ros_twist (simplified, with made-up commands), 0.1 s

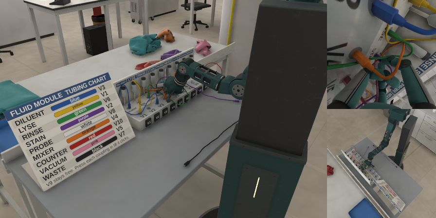R 200 562 964, 25 85 -47, 12 46 88, 14, tips 0 30 105, 7 4 149, -7 4 149. Base. Camera -898 16 1625, 76 36 -54, 43 -90 0

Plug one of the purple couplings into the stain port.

twist: {linear: {x: 0.000, y: 0.000, z: 0.000}, angular: {x: 0.00, y: 0.00, z: 0.00}}
gripper: {position: 0.000}
thumb: {thumb_x: 0.000, thumb_y: 0.000, thumb_z: 0.010}
index: {index_x: 0.075, index_y: 0.040, index_z: 0.025}
middle: {middle_x: -0.086, middle_y: 0.050, middle_z: 0.044}
cmd_vel: {linear: {x: 0.000, y: 0.000}, angular: {z: 0.00}}
